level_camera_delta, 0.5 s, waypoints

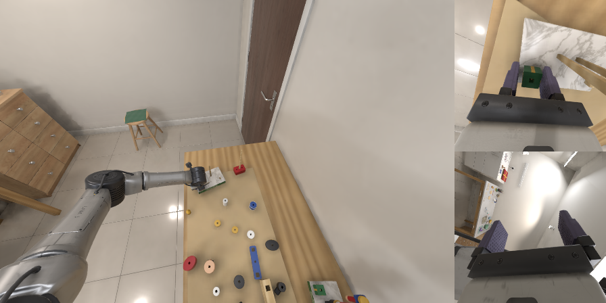R 83 -155 -465, -81 20 -56, 15 -84 -52, 94. L -155 776 389, -12 96 25, 90 0 43, 38. Base. Head 25 51. Camera 833, 0 78 63, 100 0 0

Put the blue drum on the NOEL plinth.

R500499500 L502491500500501499499 B500500500
